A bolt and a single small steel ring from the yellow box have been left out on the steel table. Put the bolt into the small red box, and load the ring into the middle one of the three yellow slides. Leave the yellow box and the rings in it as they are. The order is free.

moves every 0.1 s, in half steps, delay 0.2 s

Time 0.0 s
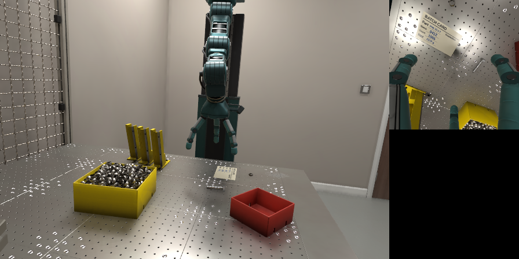C510 R518549452500600500477500403148t500416653i573542653m427542653e521466495

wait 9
R502502501500502500500
R510510497495510502500t500506500i495497500m505497500
R521518495491522507500t500512500i490494500m510494500
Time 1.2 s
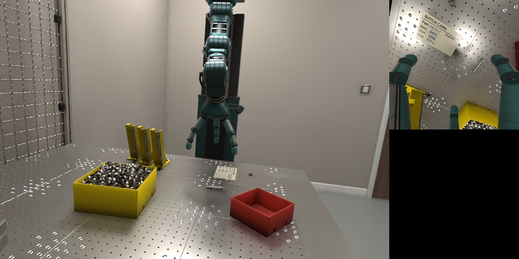C510 R518549452500600500477500403148t500416653i573542653m427542653e521466495

R536528501486536509500t500511500i490494500m510494500
R548534510481548510500t500509500i491495500m509495500
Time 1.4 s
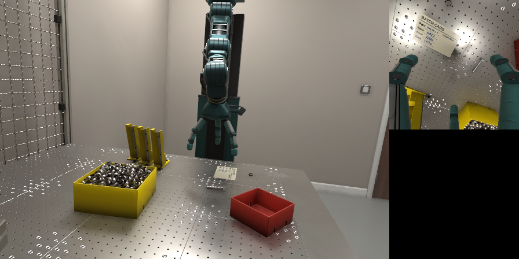C510 R520551451497600497469496405139t500422653i567539653m433539653e522470498

R556536522483556506500t500506500i491495500m509495500
R562532528487562501500t500505500i491495500m509495500
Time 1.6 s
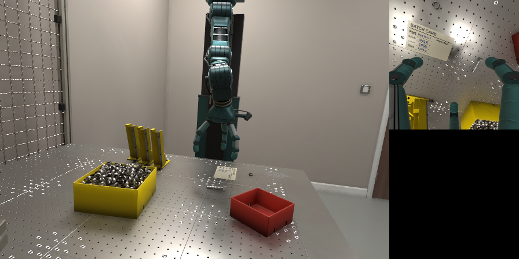C510 R525555452492599491454489412125t500429653i561535653m439535653e525479505

R565530531491564496500t500505500i491495500m509495500
R566530534495564492500t500507500i491495500m509495500
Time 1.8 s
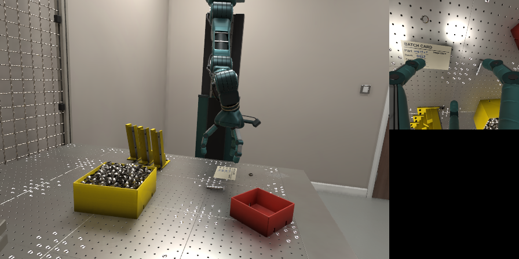C510 R532558455489599488435484426114t500433653i556532653m444532653e528486513

R565530531499564487500t500508500i490494500m510494500
R565530527504562484500t500508500i490494500m510494500
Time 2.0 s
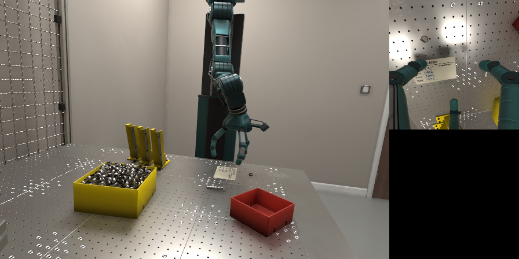C510 R539561458488599489419484444103t500436653i550529653m450529653e530490520

R559532520508558484500t500508499i490494498m510494498
R553530514508554484500t500508500i490494493m510494493
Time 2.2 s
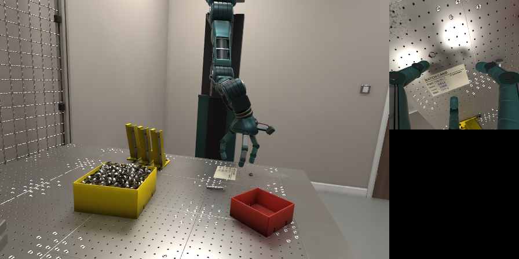C510 R546565461492599492407489464090t500442653i544525653m456525653e531493524

R539524509507542488500t500508500i490494488m510494488
R526516506505528491500t500510499i489494486m511494486
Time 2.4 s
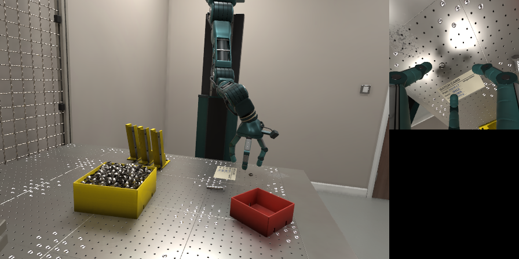C510 R552568463496600497401496484076t500447652i537522650m463522650e532494526

R512508502502514494500t500512493i490494491m510494491
Rt500512488i491495495m509495495
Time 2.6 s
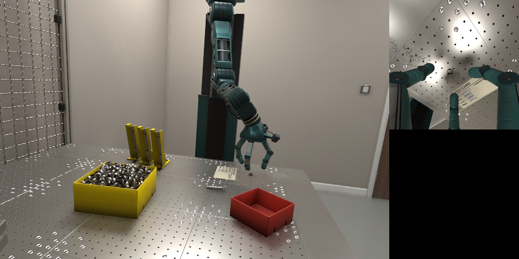C510 R555570464499600500400499495061t500452652i530517641m470517641e532494526

Rt500512486i492495498m508495498
R499500502500500500500t500511490i495497499m505497499
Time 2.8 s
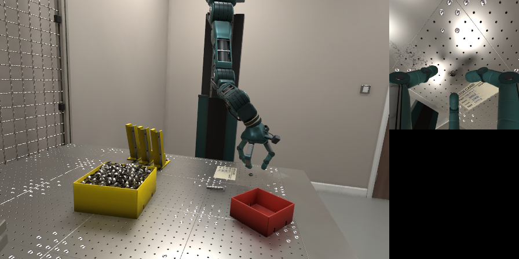C510 R556570464500600500400500497047t500461646i524514637m476514637e532494526

Rt500509496
R500500500t500506499
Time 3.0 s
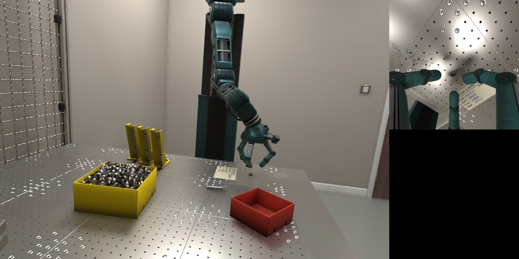C510 R556570464500600500400500497035t500469637i520512636m480512636e532494527

Rt500505500
Rt500504499
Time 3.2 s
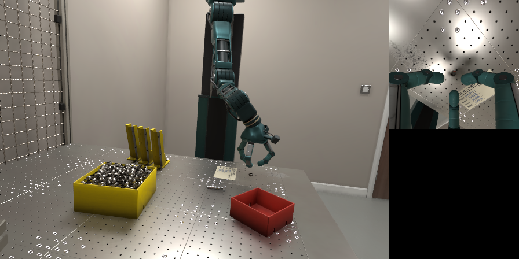C510 R556570464500600500400500497031t500474637i520511636m480511636e532494527

Rt500499499i497498499m503498499
R500508500t500502500i499500500m501500500
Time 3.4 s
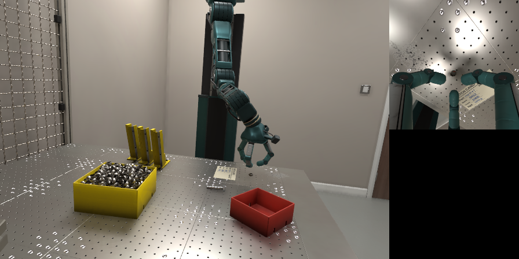C510 R556570464500600500400500497029t500476636i520511636m480511636e532494527

R500520500t500502499i498499499m502499499
R500530500t500505499i496498498m504498498
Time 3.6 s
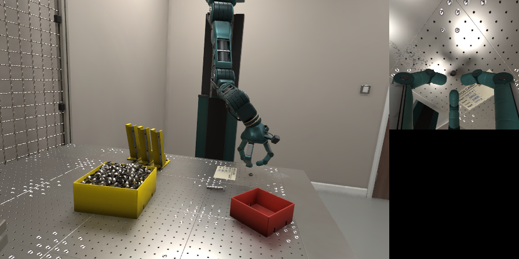C510 R556571464500600500400500497027t500476636i518510636m482510636e532494526

R500534500t500501501i501501501m499501501
R499532502
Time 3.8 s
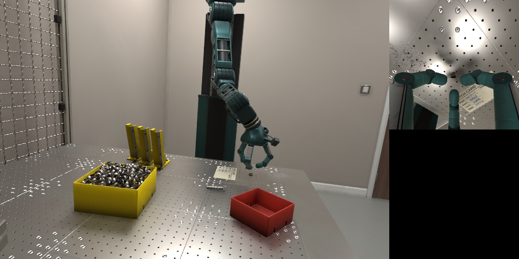C510 R556574464500600500400500497024t500479635i517510635m483510635e532493525

R500528504
R499520504t500499500
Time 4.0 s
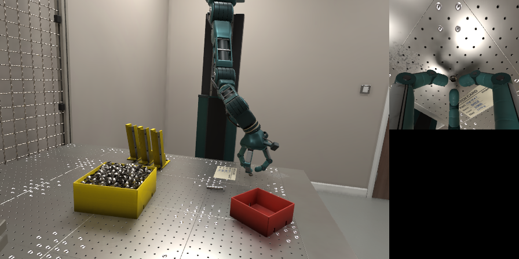C510 R556578464500600500400500497025t500479636i518510636m482510636e532493523

hold
hold
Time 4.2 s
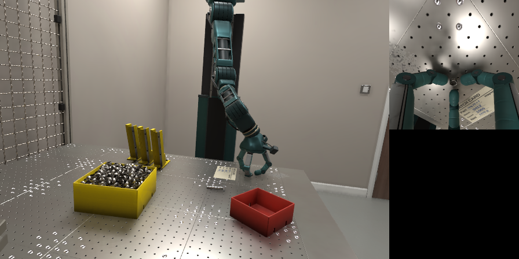C510 R556580465500600500400500497027t500478637i519511636m481511636e533492522

Rt500501500i499500500m501500500
Rt500505500i496497500m504497500
Rt500505500
